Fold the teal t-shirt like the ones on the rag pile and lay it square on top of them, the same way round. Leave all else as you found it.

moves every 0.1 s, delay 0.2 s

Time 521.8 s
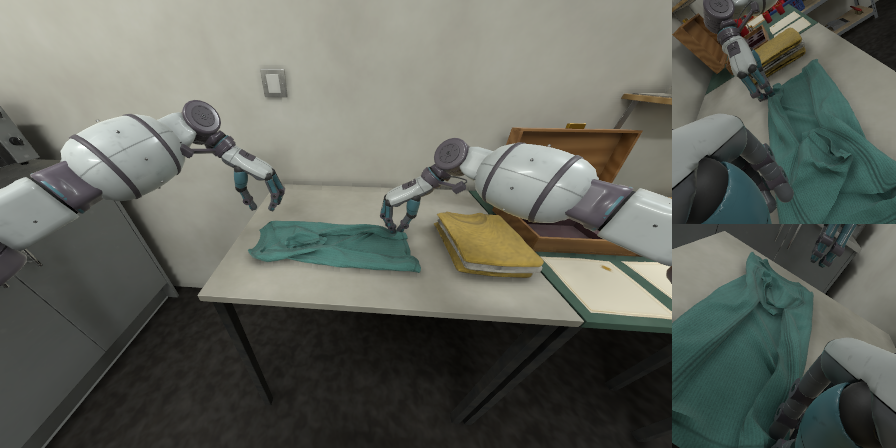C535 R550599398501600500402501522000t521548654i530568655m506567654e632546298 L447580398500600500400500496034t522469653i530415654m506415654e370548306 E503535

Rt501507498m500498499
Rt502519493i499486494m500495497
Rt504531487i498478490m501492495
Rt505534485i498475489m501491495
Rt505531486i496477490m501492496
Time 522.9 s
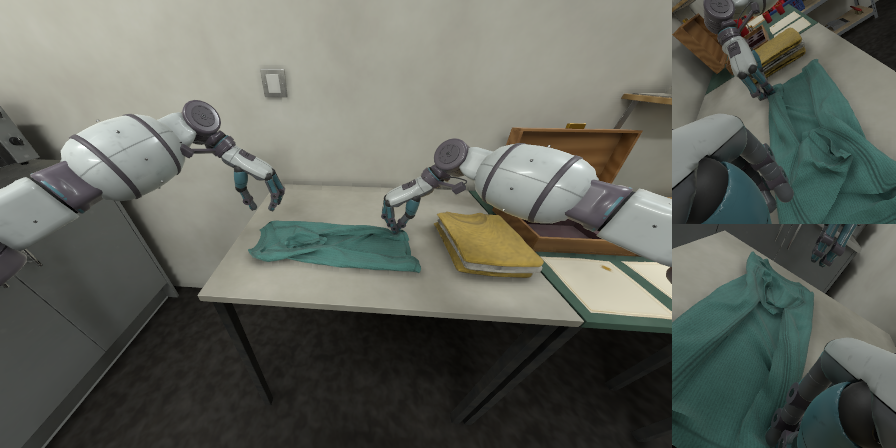C535 R550600398501600500402501522000t519557651i532561654m506562654e632546298 L447580398500600500400500496034t522469653i530415654m506415654e370548306 E503535

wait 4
R500502500
hold
hold
hold
R500498499502500500500
R501494498504500500500
R501491497505500500500
R501490497506500500500
R500489496506500501500
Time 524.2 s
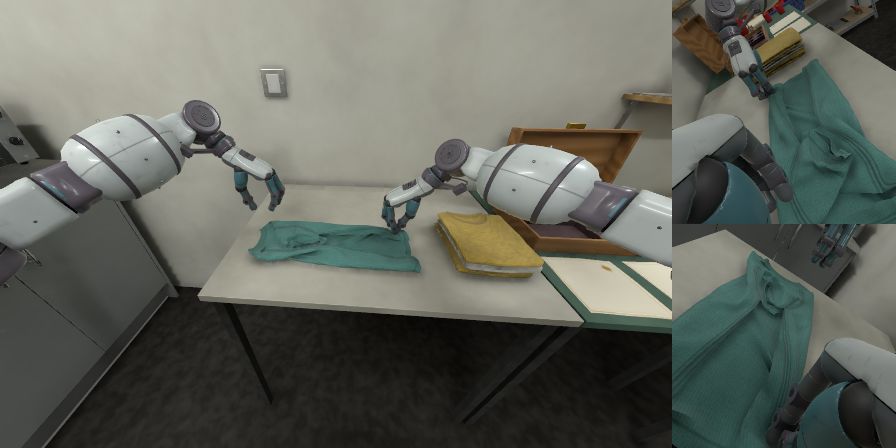C535 R550599397501600502402500522000t519557651i532561654m506562654e633546297 L447580398500600499400500496034t522469653i530415654m506415654e370548305 E503535

R501489496506500501500
R500490497505500500500
R500492498504500500500
R500495499503500500500
Rt503504499i498497498m500499499
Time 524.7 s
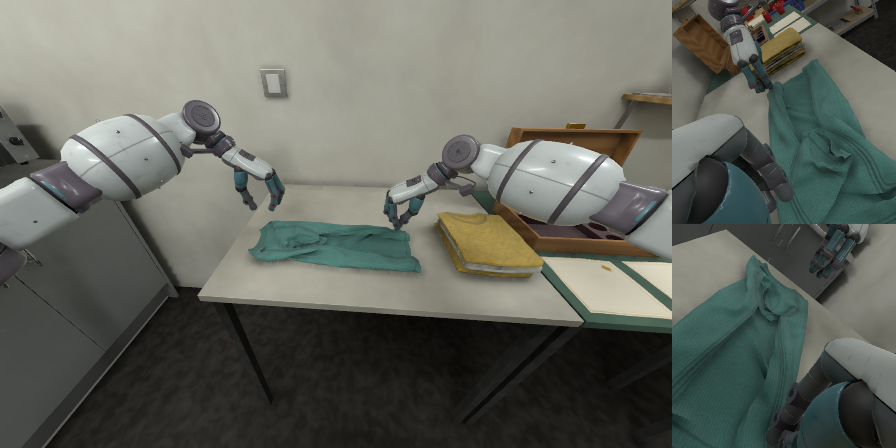C535 R550594396500599512402498522000t519557651i532561654m506562654e637545293 L447580398500600500400500496034t522469653i530415654m506415654e370548306 E503535

Rt503503499i498498498
Rt502501499i499499499m500501500
hold
Rt502500499i500498500m499501501
R499500499t501497500i501501500m499502501 Lt500499500m500501500
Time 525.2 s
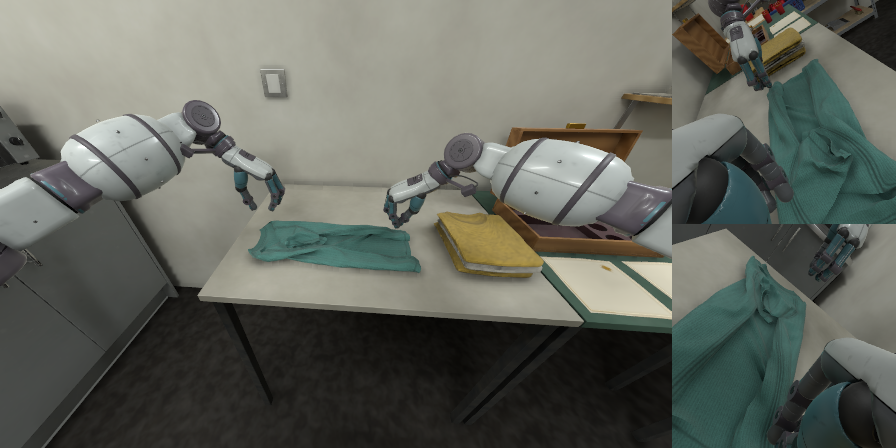C535 R550592396500599515402497522000t519556651i531564654m505563654e638544292 L447580398500600500400500496034t522469653i530415654m506415654e370548305 E503535

R495497497499500500500t501492501i501505501m499506502
R489494494t501483501i502513501m499514502 L500500501t500494499i500503499m500502499
R484491492498499501500t501477501i500520501m499518502e496493505 Lt500499500i500502500m500501500
R482491491498499501500i500517501m500516500 L500500501500501500500t500497500m500501500
R481491490498499500500t500489501i499511500 L500500501t501492498i500504499m500503499
R480491490498499500500t501496501i499503500m501503499 Lt500501500i500500501m500501500
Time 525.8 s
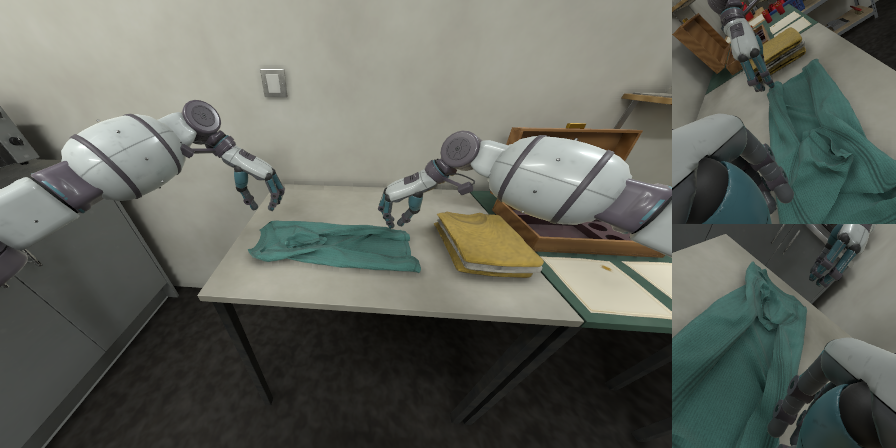C535 R546591394500599513402497521014t519541652i533575655m504576656e638543293 L447580399500600500400500496029t522465652i530416654m506416654e370548306 E503535

R478490490497498501500t501499500 L500500502501501500500
R476490490t501501500i499499499m501499499 Li500498501m500499501
R474491489497499501500e491493509 L500501502500501500500
R473491489497499501500t501501501
R471492489497498501500 L500501502500501501500
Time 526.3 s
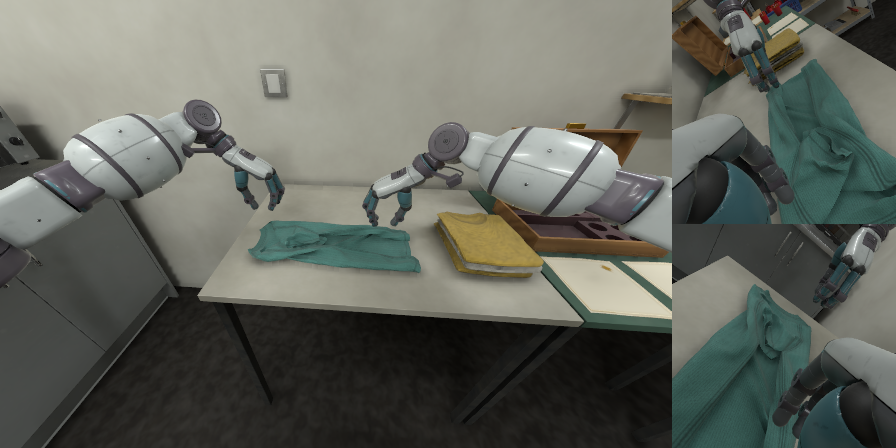C535 R536586388499600509402497519033t520531652i531584655m505584655e635541296 L447580399500600500400500498029t522466653i529417655m506417654e371548306 E503535

R470493489497498501500t501501501i499499500m501500500 L500501502
R469493489 L501501502500501500500
R468494489497499501500e485494512 L500501502500501500500
R466495489497498501500 L500501502500501500500
R466497490497498501500 L500501502500501500500
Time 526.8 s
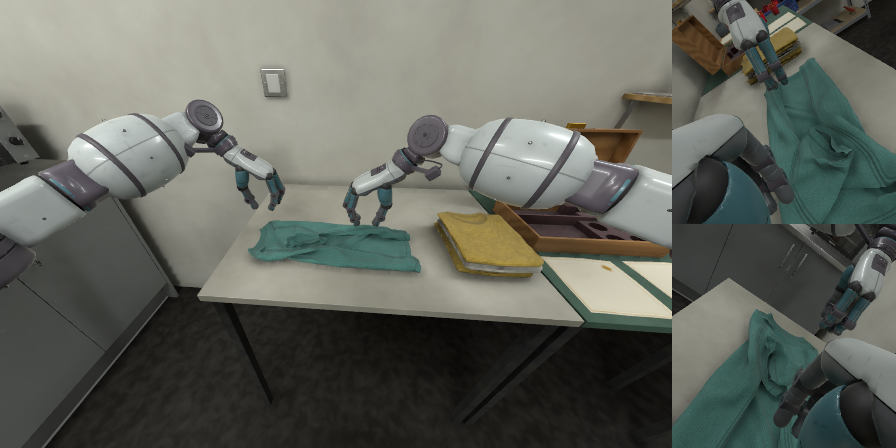C535 R521582383498600505402497517031t521532653i530583655m506584654e629539301 L447581400500600500400500499030t521467653i530417655m506417654e372548307 E503535

R464500489498498500500 L500502502500502500500
R462500489499498500500e479496515 L500502503
R458500489499498500500e476494516 L500502503500502500500
R455501489500498499500e473495517 L500502502
R452501489500497499500e469497518 L500502503501502500500
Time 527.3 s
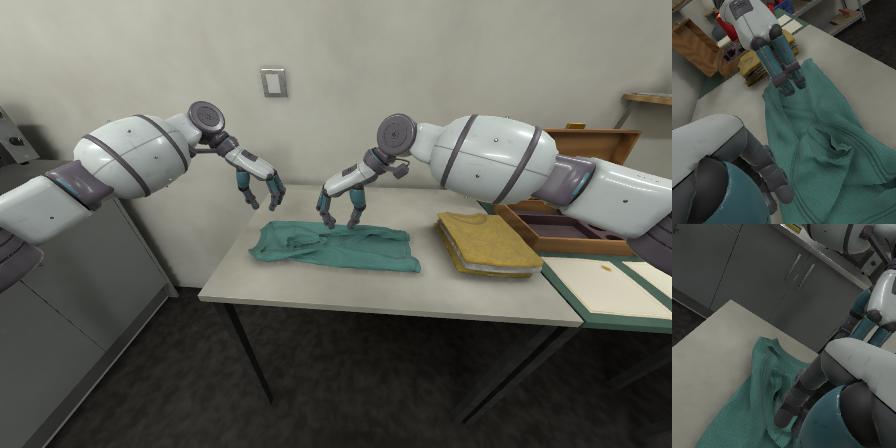C535 R503580377497600500401497514030t521533654i530583655m506584654e620537308 L447582401500600500400500502030t521467653i530417655m506417654e373548308 E503535

R451502489e467497518 L500503503
R451502490500498500500e466497517 L500503503500501500500
R452502491500498500500e465498516 L500503503500501500500
R455502492500497500500e466498514 L500503503500502500500
R459502493501497500500 L500504502500502500500
